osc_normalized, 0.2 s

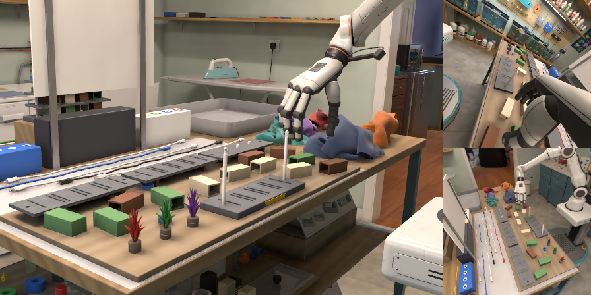R 524 -216 976, -1 -1 -100, 37 93 -1, 90, tips 21 11 177, 30 122 178, 6 122 178, -18 123 173, -39 126 155. Base. Camera -74 975 1233, 59 -78 -23, -79 -61 3

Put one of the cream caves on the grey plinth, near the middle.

[0.223, 0.148, -0.105, 0.003, 0.001, 0.177, -0.32, 0.000, 0.000, 0.000, 0.000, 0.000, 0.000, 0.000, 0.000, 0.000, 0.000, 0.000, 0.000, 0.000, 0.000, 0.000, 0.000, 0.000, 0.000]
